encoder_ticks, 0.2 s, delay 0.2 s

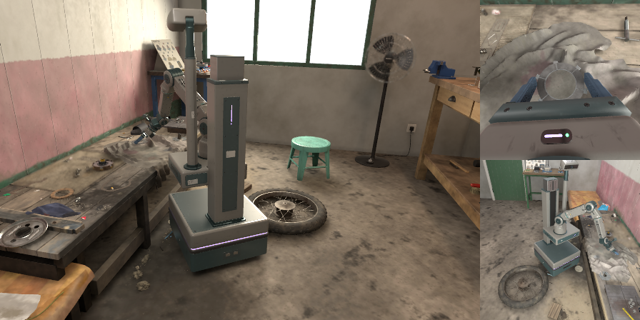R joints -25 48 -9 103 106 38 42, 620 313 65, 33 67 -67, 90 -45 0, 96. Torso joints 143. Base. Camera -1602 586 750, 85 -39 -35, -40 -91 3
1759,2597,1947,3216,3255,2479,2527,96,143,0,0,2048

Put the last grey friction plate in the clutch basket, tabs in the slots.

1703,2520,1982,3277,3210,2460,2538,86,143,0,0,2048
